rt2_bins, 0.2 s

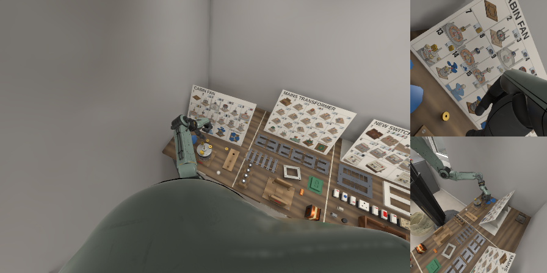R 647 -194 128, -26 -30 -92, 74 -68 1, 16, tips 19 32 149, 21 81 150, 8 53 90, -13 49 80. Base. Head -17 57. Camera 97 -21 1001, 52 -16 -84, -30 -95 0

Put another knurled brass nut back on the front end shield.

0 134 122 120 124 135 166 221 128 128 128 128 128 128 128 128 128 128 128 128 128 128 128 128 128
